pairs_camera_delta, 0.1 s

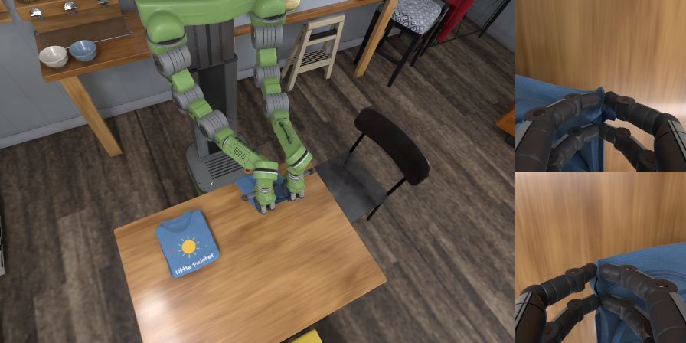R 24 143 1193, -2 58 82, -43 -74 51, 0, tips 19 -9 145, 18 7 143, -18 8 144, -18 -7 144. L 141 99 1225, -1 58 82, 44 74 -52, 0, tips 19 10 145, 18 -6 143, -18 -6 144, -18 4 143. Base. Camera 1205, 6 -50 -86

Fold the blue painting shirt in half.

R: position x=+0 y=-1 z=+0 grip=-1 thumb thumb_x=+0 thumb_y=+22 thumb_z=-12 index index_x=+0 index_y=-29 index_z=-18 middle middle_x=+0 middle_y=-30 middle_z=-19 ring ring_x=+0 ring_y=+29 ring_z=-19 | L: position x=+0 y=-1 z=+0 grip=+1 thumb thumb_x=+0 thumb_y=-23 thumb_z=-13 index index_x=+0 index_y=+29 index_z=-18 middle middle_x=+0 middle_y=+29 middle_z=-19 ring ring_x=+0 ring_y=-27 ring_z=-19 | base forward=+3 left=+0 turn_left=+0.0
